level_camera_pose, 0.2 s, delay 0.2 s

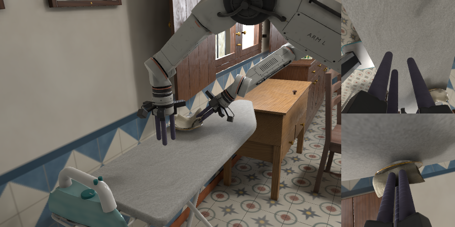R 107 482 1251, -72 66 23, 5 38 -93, 11. L -44 408 890, 0 100 0, -82 0 57, 40. Camera 1411, -2 34 94, 100 7 0
R527620563428566523505538407011 L489602472500600500418500557040

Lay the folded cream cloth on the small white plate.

R527621563428566523505538407030
